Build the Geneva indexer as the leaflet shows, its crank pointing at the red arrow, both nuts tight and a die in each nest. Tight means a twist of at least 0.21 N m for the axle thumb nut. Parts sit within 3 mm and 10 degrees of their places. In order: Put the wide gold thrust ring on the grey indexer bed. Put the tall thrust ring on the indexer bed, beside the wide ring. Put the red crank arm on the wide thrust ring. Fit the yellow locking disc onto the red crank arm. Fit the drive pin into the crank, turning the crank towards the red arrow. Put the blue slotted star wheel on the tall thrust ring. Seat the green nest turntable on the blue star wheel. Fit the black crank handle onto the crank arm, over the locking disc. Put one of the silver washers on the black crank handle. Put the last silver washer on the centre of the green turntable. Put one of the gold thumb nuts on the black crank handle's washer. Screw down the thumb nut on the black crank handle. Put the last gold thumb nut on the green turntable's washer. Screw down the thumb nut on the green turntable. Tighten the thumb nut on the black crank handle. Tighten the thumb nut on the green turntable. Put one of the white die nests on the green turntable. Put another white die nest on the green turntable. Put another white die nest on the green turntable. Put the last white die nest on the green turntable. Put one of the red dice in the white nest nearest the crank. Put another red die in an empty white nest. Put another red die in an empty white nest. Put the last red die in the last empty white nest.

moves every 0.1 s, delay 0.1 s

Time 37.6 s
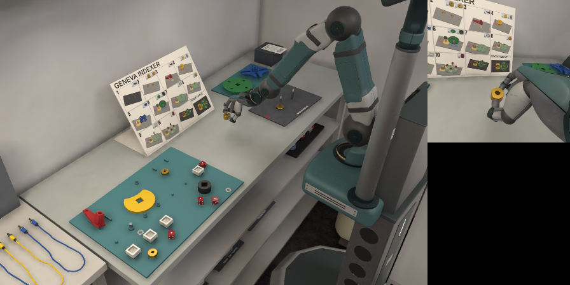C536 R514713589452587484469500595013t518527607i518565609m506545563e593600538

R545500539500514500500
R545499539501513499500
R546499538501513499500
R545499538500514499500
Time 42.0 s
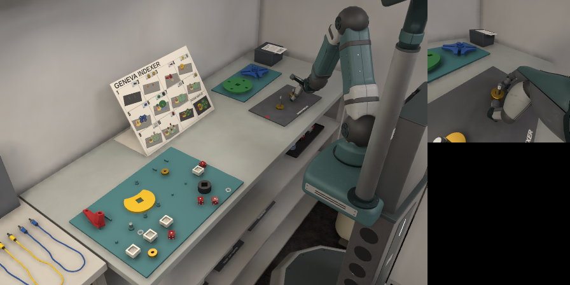C536 R589729653455586522544499590013t518527607i518565609m506545563e609611569

hold
hold
hold
Rt500502499i500495498
Rt501500500i500499500
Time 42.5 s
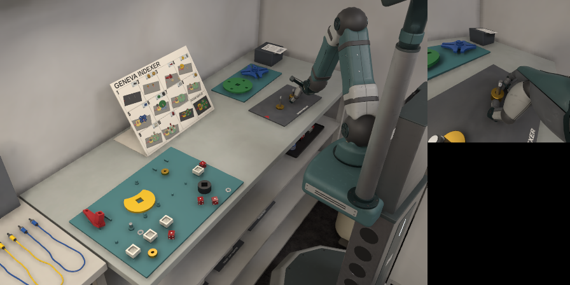C536 R589731653455586523544499590013t518527607i518565609m506545563e609612570

Rt500498500i500502500
Rt499495500i500505500
Rt498491500i499511499m500499503
Ri499509499m500500506
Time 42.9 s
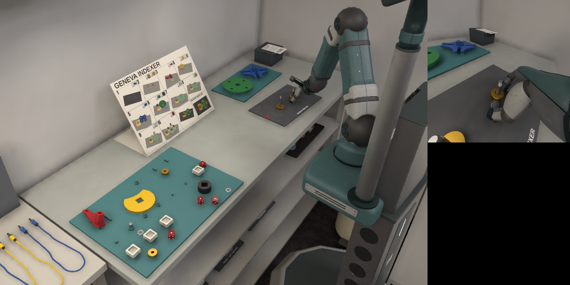C536 R589731653455586523544499590016t518525607i518567609m506545563e609612570

Rt499497499i499505499m500500506
Rm500500506
R500496500i500499500m500499505
R500487500m500499504
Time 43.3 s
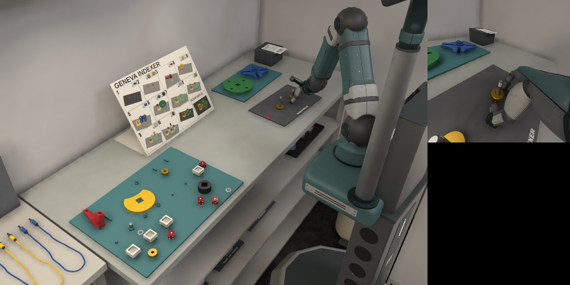C536 R589731653455586523544499590026t516518606i516575608m506544570e609612570

R500476499
R500467499
R501462499m500500501
R503461499
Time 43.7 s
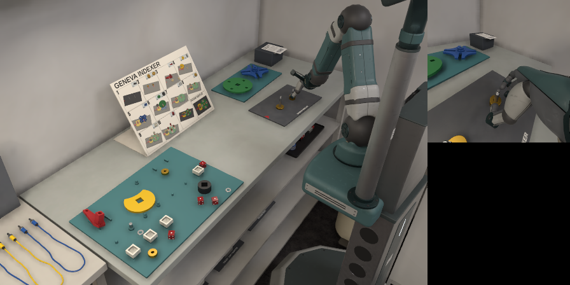C536 R589722653455586523544499590025t516519606i517574608m506543574e610607563

R507468497500501500500
R512481494500502500500
R512492494500503500500
R509497496
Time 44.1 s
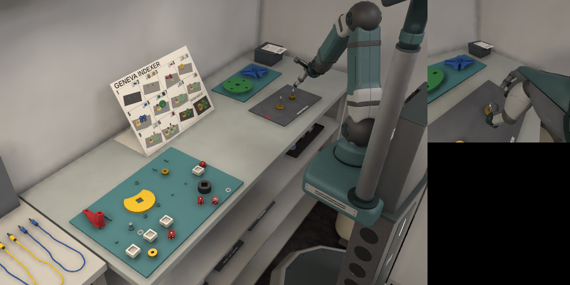C536 R592709652455586524545499589025t516519606i517574608m506543574e612601553

R505498498
hold
hold
R501501500
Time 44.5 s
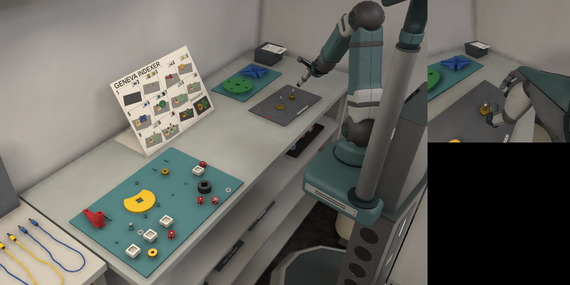C536 R595708650456586525547499588025t516519606i517574608m506543574e613600551

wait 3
Rt500500501i500501502m500500501
Rt502496508i499507510m499501511
Rt501486516i501519516m498512532
Rt500476515i502525513m498540546
Rt497474508i504519506m499559537
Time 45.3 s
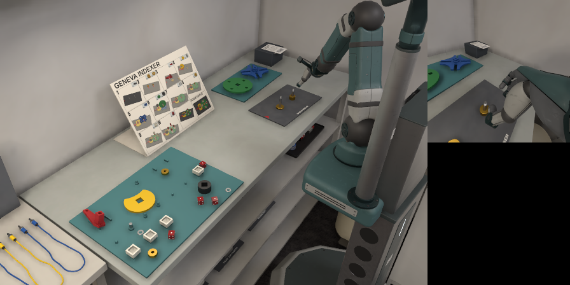C536 R595708650456586525547499588035t517514615i516584619m505544588e613600551

Rt499483502i504508502m500543519
Rt499493500i503505500m500524502
Rt500498499m500511499
hold
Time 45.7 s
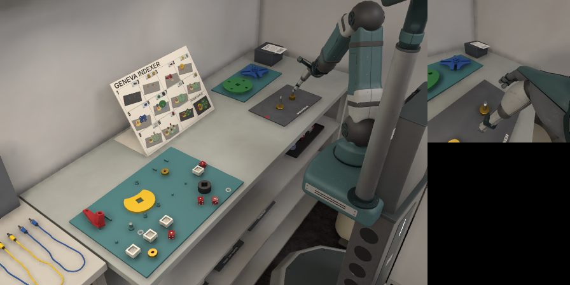C536 R595708650456586525547499588096t516489623i520603625m504597626e613600551

R495499500500499500500t500512501i500487501m500488500
R485499499500497501500t500516502i500484501m500488500
R474499499500495501500i500486500m500488500
R465498499500493501500i500489500m500488500
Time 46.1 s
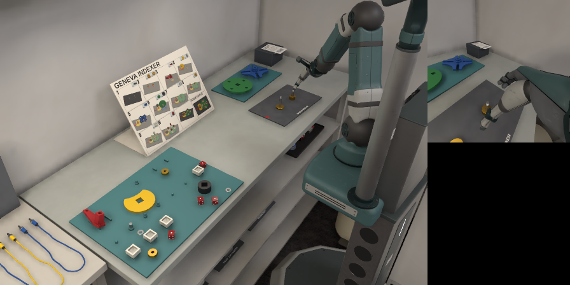C536 R592708650455586524545499589083t515496624i521594626m504594625e613600551

R459498498500492501500i500488500m500488500
R457498498500492501500t500501498i500487500m500488500
R456498498500492501500t500506499i500495500
R456497498500492501500t500509499i500496500m500495500
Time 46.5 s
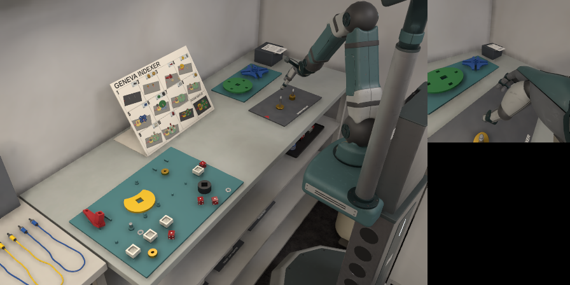C536 R576707650452586519535499594060t515505625i521579625m504581625e609601552

R455498497500492501500t500510500m500496500
R455497497501492501500t499500500i500499500m500499500
R456498497501493502500t500504500i500495500m500497500
R456498497500493502500t500504500i500499500m500499500
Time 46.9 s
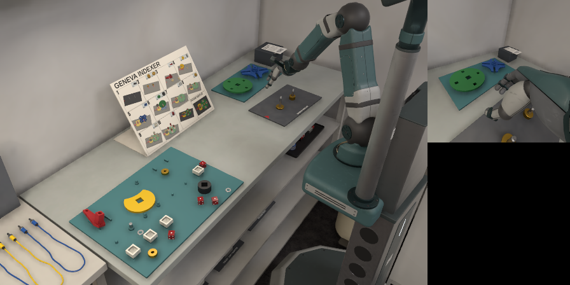C536 R558706649449585513524499597047t515514624i521575625m504576625e603603554

R456498498500493501500
R456498498500493501500t500502500i500501500m500499500
R460498497500494501500t500506499i500496499m500498499
R469498497500495501500t500502500i500501500m500501500
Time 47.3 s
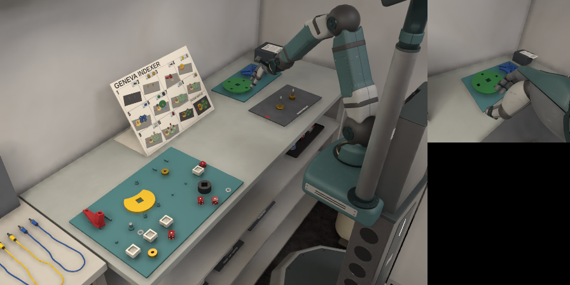C536 R540705648447584508514500599042t515517624i521574625m504574625e597605556

R479498498i500501500m500501500
R487499499500498501500
R493500499i500501500
hold
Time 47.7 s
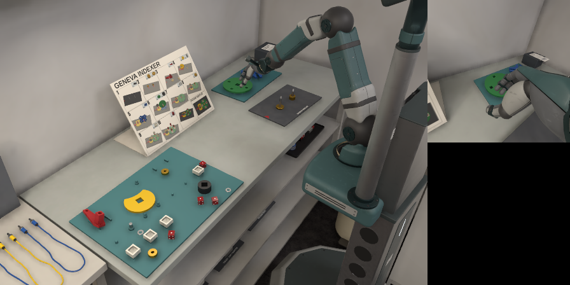C536 R530705647446584505509500600040t515519624i521574625m504574625e594607557

hold
hold
B497500500
B488500500
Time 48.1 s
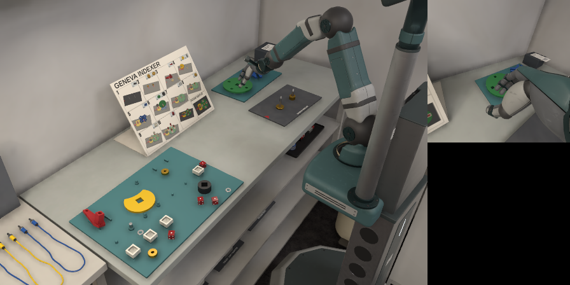C536 R530705647445584505509500600040t515519624i521574625m504574625e594607557

B475500502
B462500507
B451499510
B443499510
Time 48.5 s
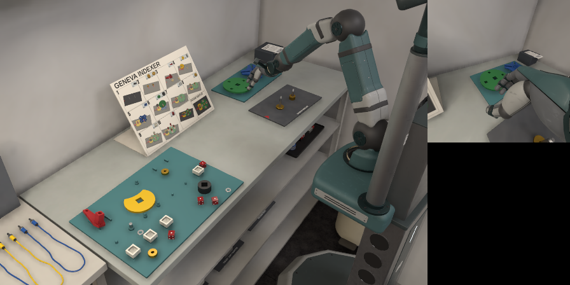C536 R540705640446584506510500599040t515519624i521574625m504574625e601607551

B437498509
R501499500 B435498507
B437498505
B440498503
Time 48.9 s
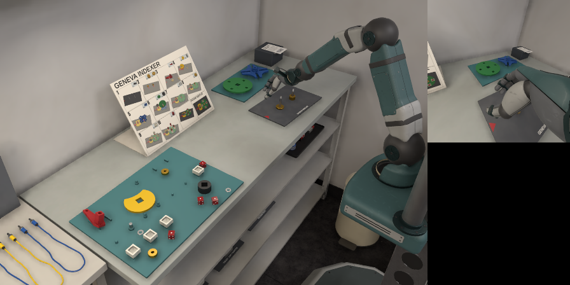C536 R557705620445584505509500600040t515519624i521574625m504574625e619607533

B447498503
B456498501
B468498500
B481498498
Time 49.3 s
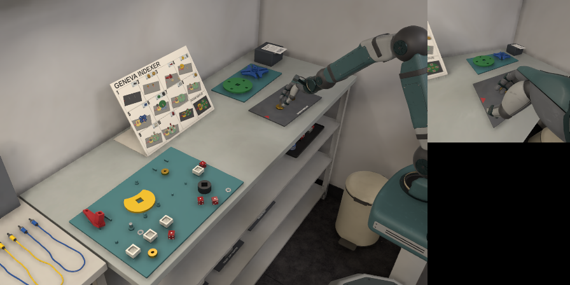C536 R570705606445584505508500600040t515519624i521574625m504574625e634607517

B494498499
B502498505
B506498517
B509499530
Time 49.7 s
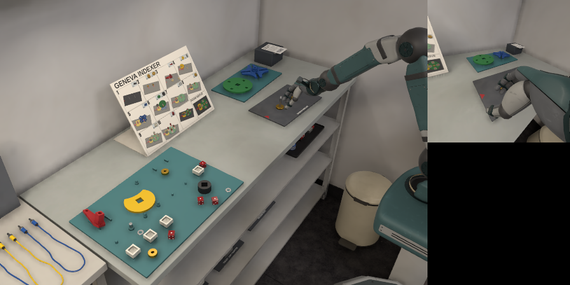C536 R571705602445584504507500600040t515519624i521574625m504574625e637607513

R499500499 B512499541
B515499551
B518499561
R500499499 B520500570
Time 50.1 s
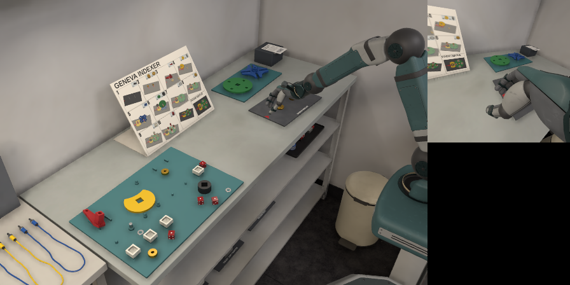C536 R551705592445584497495500600040t515519624i521574625m504574625e629607513

R499500499 B521500577
B522500582
B524501587
B525501590
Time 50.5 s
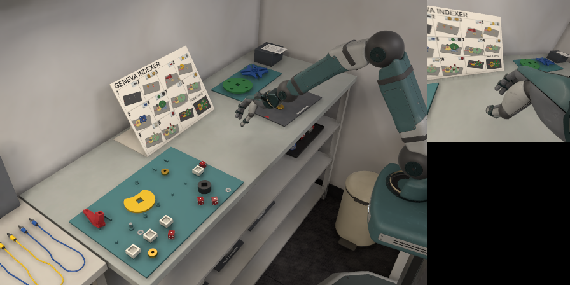C536 R521705570447584486474500597040t515519624i521574625m504574625e614607508

B525501591
B524501589
B524501587
B523501582
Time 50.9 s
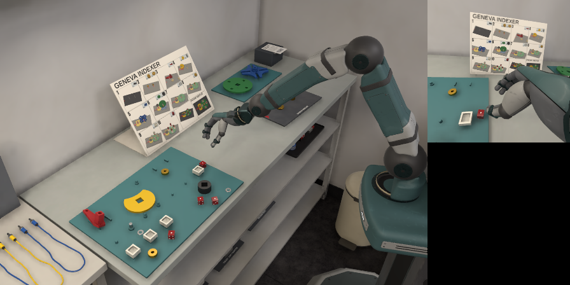C536 R492705538452584474452500588040t515519624i521574625m504574625e597607500

B521501577
B518501569
B516501558
B513501547
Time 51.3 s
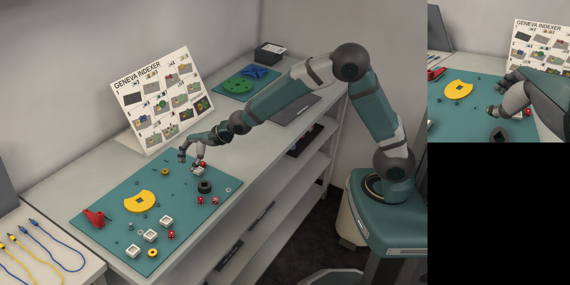C536 R475705506458584465436500577040t515519624i521574625m504574625e585607489

R500500501 B510500536
B507500524
R501499501 B504500511
R500500501
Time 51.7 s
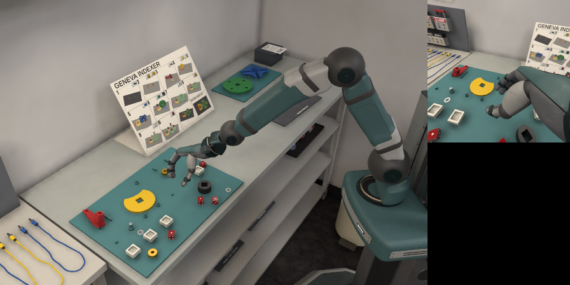C536 R469705490461584461429500570040t515519624i521574625m504574625e579607483

hold
hold
R500500500
hold
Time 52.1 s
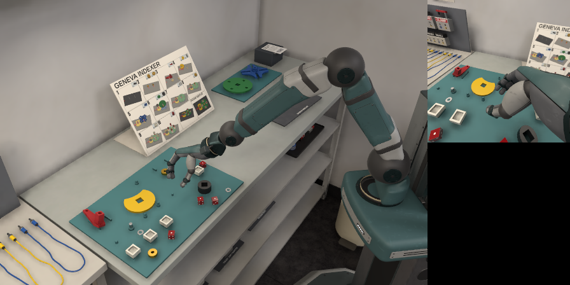C536 R469705490461584461429500570040t515519624i521574625m504574625e579607482

hold
hold
hold
R489501496
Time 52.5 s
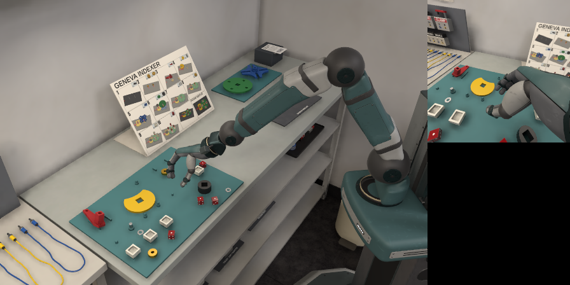C536 R469705491461584461429500571040t515519624i521574625m504574625e579607482

R477502492499499500500
R465505487499498501500
R458505484499498502500
R454505483498498501500
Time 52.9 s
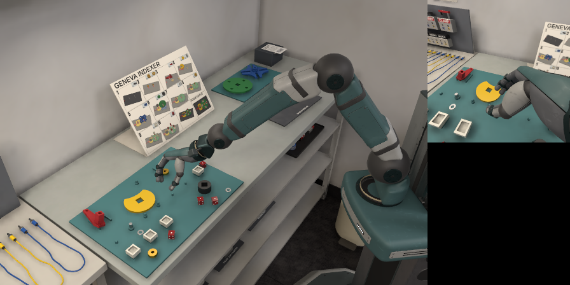C536 R458706487462583459428500569040t515519624i521574625m504574625e573611482

R453505483498498501500
R453505483498498502500
R453505482
R453505483498499502500
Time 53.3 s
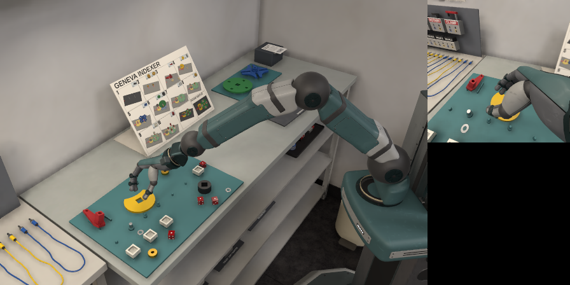C536 R438708479462581456426501567040t515519624i521574625m504574625e560622480

R453505483498499502500
R453505483498499502500
R455505484499499502500
R466508488499499502500
